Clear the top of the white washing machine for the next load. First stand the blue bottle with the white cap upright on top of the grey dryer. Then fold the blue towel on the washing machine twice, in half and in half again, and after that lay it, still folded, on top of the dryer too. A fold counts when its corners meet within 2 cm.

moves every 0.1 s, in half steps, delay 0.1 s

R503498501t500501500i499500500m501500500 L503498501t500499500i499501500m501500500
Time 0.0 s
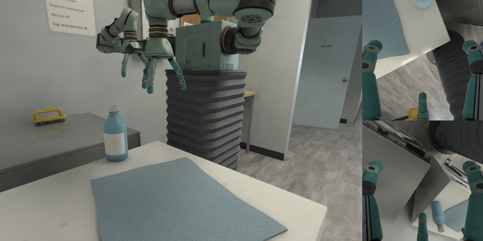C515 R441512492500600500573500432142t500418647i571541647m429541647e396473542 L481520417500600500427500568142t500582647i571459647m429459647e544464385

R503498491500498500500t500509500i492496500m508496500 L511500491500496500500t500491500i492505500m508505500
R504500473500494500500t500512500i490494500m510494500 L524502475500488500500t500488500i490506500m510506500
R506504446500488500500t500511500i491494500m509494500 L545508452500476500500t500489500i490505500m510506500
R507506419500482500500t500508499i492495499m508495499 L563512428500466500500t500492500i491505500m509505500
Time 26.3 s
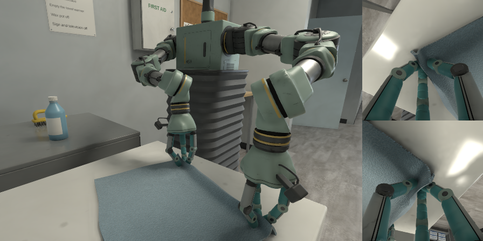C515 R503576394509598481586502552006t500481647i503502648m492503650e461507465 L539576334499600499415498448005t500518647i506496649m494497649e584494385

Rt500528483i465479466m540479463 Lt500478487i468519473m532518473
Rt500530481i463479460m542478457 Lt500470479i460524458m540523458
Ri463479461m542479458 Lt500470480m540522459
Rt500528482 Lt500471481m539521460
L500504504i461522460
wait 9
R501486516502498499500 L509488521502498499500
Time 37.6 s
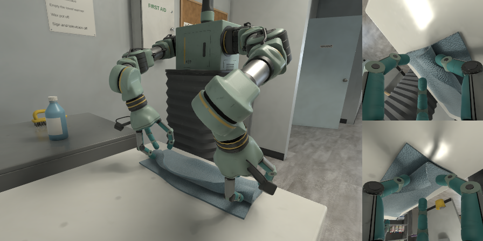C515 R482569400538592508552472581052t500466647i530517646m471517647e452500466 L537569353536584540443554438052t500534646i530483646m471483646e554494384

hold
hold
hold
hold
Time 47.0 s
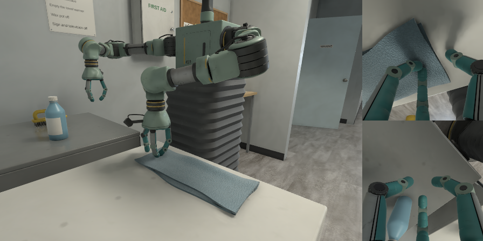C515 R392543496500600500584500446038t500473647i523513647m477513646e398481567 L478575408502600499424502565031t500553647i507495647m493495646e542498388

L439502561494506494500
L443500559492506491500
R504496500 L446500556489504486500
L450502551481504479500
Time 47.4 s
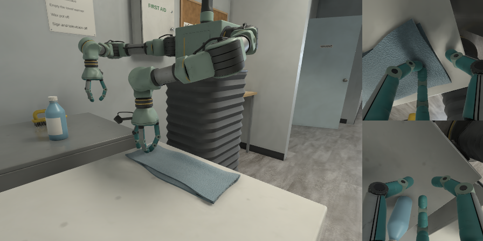C515 R391543496500600500584500446038t500473647i523513647m477513646e398481567 L468575418505600495426507567031t500553647i507495647m493495646e528498393

L452504548473502472500
L456504545467502467500
L459504543466500465500
L470504534466500465500
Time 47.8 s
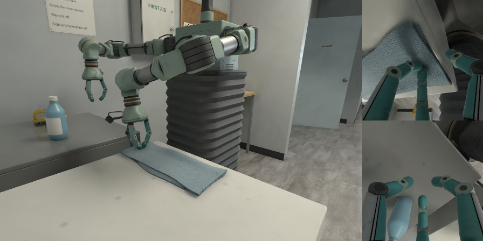C515 R392543496500600500584500446038t500473647i523513647m477513646e398481567 L461575424517597485429522566031t500552647i507494647m493495646e509495405

L477504524466500465500
L488504515467500467500m500502500
L494502509472500471500
L497500507480500480500
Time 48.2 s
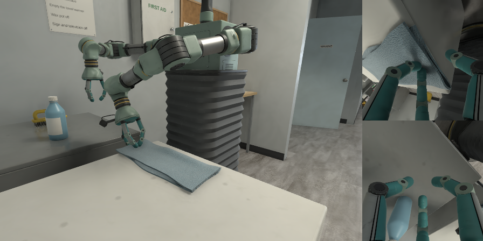C515 R391543496500600500584500446038t500473647i523513647m477513646e398481566 L456576428538586465437551559032t500552647i507493647m493494647e492493423

hold
hold
hold
hold
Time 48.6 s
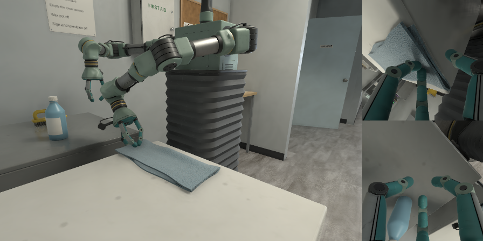C515 R391543496500600500584500446038t500473647i523513647m477513646e398481566 L456576429545579458442562554032t500552647i508493647m493494647e487494432

hold
Lt500495500i495505499m504504500
L503500501
L501500502i495505499m505504500
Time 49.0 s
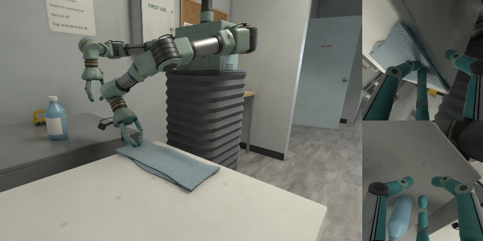C515 R392543496500600500584500446038t500473647i523513647m477513646e398481566 L456576429545579458442562554029t500550647i507494648m493494648e487494432

Lt500495500i494506499m506505499
L502500503t500495500
L500500504t500495500m503504498
Lt500495500i496505497
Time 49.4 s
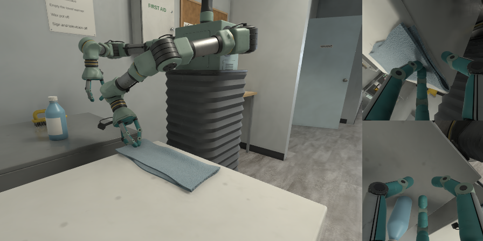C515 R392543496500600500584500446038t500473647i523513647m477513646e398481566 L456576429545578458442562553024t500544647i506495650m495495650e486494432

L499502506t500495500
L499500506t500495500
Lt500495500
L500498504t500495499
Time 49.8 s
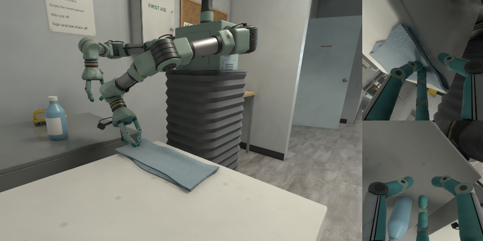C515 R392543496500600500584500446038t500473647i523513647m477513646e398481566 L455576430545578458442562553020t500539647i505495649m494495649e486495433

L500498504t500494500
L500496504t500495500
L501494502t500495500
L501492502t500495500
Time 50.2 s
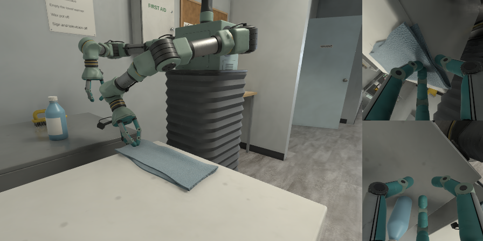C515 R392543496500600500584500446038t500473647i523513647m477513646e398481566 L454575430545578458442562553015t500532647i505496649m494496649e486494434

L501492502t500495500
L502492503t500495500
Lt500495500
Lt500495500
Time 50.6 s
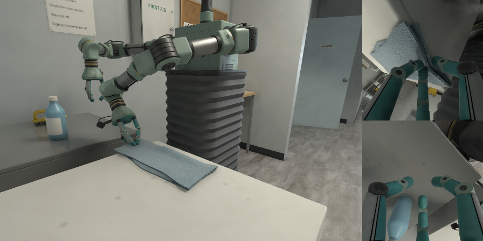C515 R391543496500600500584500446038t500473647i523513647m477513646e398481566 L454575431545579458442562554011t500526647i506497649m493497649e486494434

Lt500495500
Lt500495500
Lt500495500
Lt500494500
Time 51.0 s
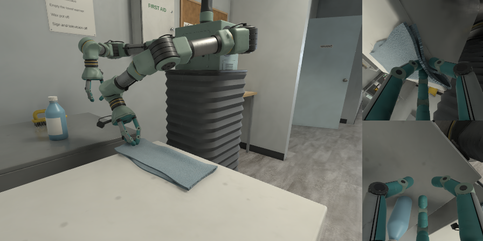C515 R392543496500600500584500446038t500473647i523513647m477513646e398481566 L454575431545579458442562554007t500521647i506498649m493498649e486494434

Lt500494500
Lt500494500
Lt500497499i495503497m505502497
Lt500486493i479512486m521511487
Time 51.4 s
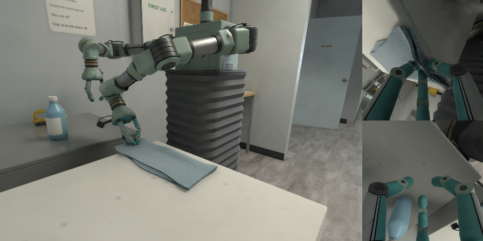C515 R392543496500600500584500446038t500473647i523513647m477513646e398481566 L454575431545579458442562554005t500517648i506496649m493496649e486494434

L508488495502500503500t500475485i466520471m533519472
L517474486507500507500t500469479i460524459m539523460
L530452473513500513500e539464417
L544434462516500518500i461522460m538521461e565452387
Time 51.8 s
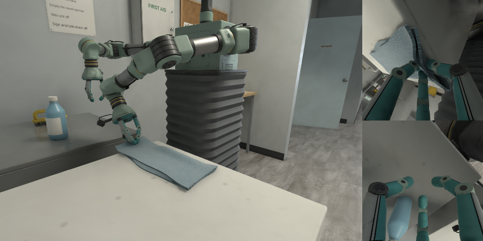C515 R391543496500600500584500446038t500473647i523513647m477513646e398481566 L455573430544580460441559555001t500515647i505498648m495499648e487492431

L554422451522500524500t500470480e584446372
L561420446525500527500
L564422444528500529500
L567428445530500531500
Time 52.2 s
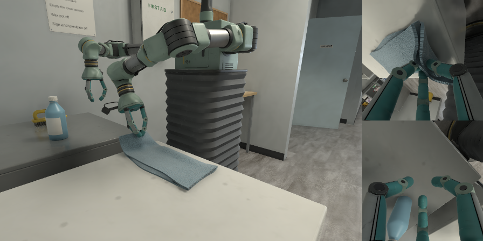C515 R392543496500600500584500446038t500473647i523513647m477513646e398480566 L463561422532590469435544561001t500516647i505498648m495499648e499484411

L567434442530500531500
L569438441530498531500
L562444445527498528500m538520462
L554454455522500524500
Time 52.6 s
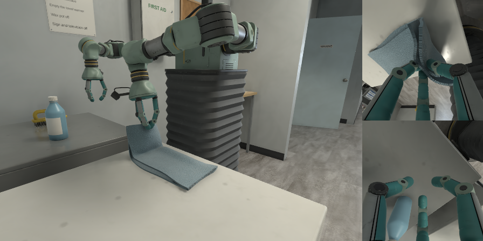C515 R392543496500600500584500446038t500473647i523513647m477513646e398480567 L473551414516598485429522567001t500516647i505499648m495499648e522478393

L539466468515500516500
hold
R501498502 L510490493505500504500
L504496500503500501500
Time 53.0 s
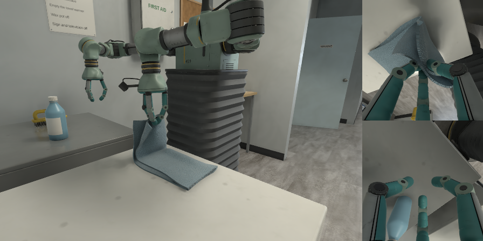C515 R392543496500600500584500446038t500473647i523513647m477513646e398480567 L479546409507600493427510568001t500516646i505499648m495499648e539477386

hold
hold
hold
hold
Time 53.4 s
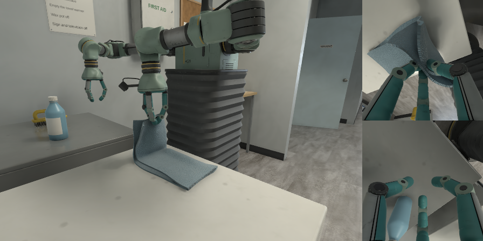C515 R391543496500600500584500446038t500473647i523513647m477513646e398480567 L479546409507600494427509568001t500516647i505499648m495499648e539477386

hold
hold
hold
hold
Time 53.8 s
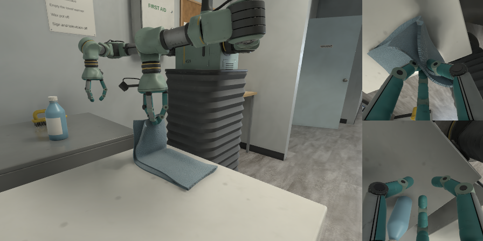C515 R391543496500600500584500446038t500473647i523513647m477513646e398480567 L479546409507600494427509568001t500516647i505499648m495499648e539477386

hold
hold
hold
hold
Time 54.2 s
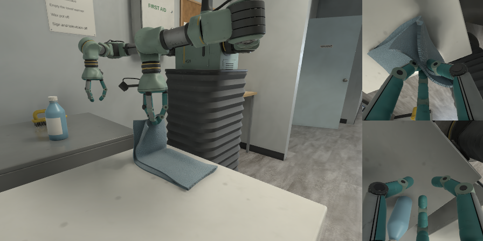C515 R391543496500600500584500446038t500473647i523513647m477513646e398480567 L479546409507600494427509568001t500516647i505499648m495499648e539477386

hold
hold
hold
hold
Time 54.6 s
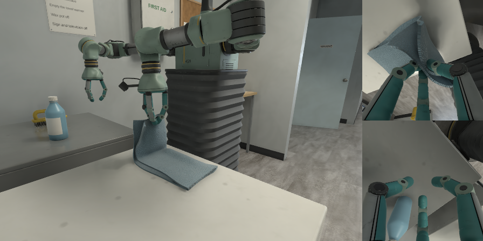C515 R391543496500600500584500446038t500473647i523513647m477513646e398480567 L479546409507600494427509568001t500516647i505499648m495499648e539477386

hold
L520502483502498503500
L537508464504498507500
L560516442508496509500
L574522426509494511500e610528479
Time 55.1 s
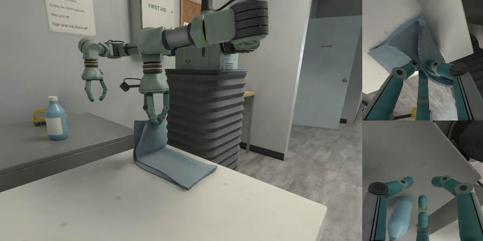C515 R391543496500600500584500446038t500473647i523513647m477513646e398480567 L480547407505600495427507568001t500516647i505499648m495499648e543478385

L583530418509494511500e618530483
L584534417510494512500e618534490
L584540420509494511500
L583550425509494511500
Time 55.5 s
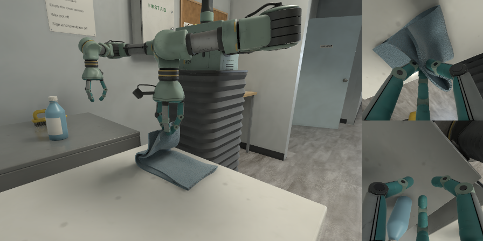C515 R392543496500600500584500446038t500473647i523513647m477513646e398481567 L491551396500600500425501566001t500516647i505499648m495499648e561482382

L579560430508496509500
L573566436505498508500
L562562448504500507500
L550554460
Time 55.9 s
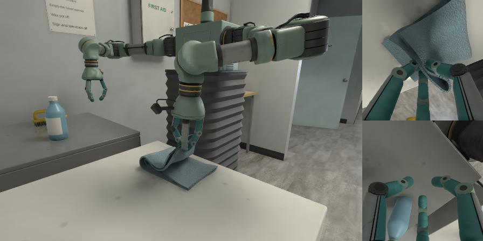C515 R392543496500600500584500446038t500473647i523513647m477513646e398481567 L505561383494600505423492563001t500516646i505499648m495499648e577487383

L532534477
hold
hold
hold
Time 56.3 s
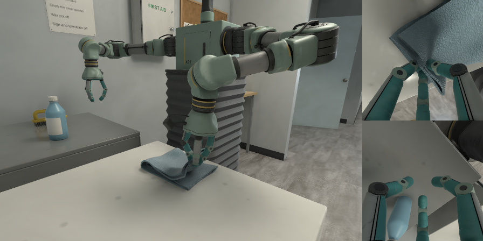C515 R392543496500600500584500446038t500473647i523513647m477513646e398481567 L511568378492599507423490563001t500515646i505499648m495499648e583490384

hold
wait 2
L499498503
hold
hold
